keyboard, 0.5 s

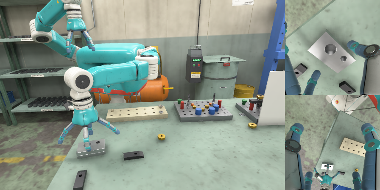R -291 72 808, 0 100 0, 93 0 -36, 126, tips 0 -73 123, 72 0 123, 0 72 123, -72 0 123. L -195 345 486, 0 100 0, -21 0 98, 76, tips 0 44 123, 92 0 110, 0 -45 123, -96 0 108. Base. Camera 395, -1 36 93, 100 4 0

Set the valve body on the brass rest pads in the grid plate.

L> d1 f5 x1 index 3 0 -2
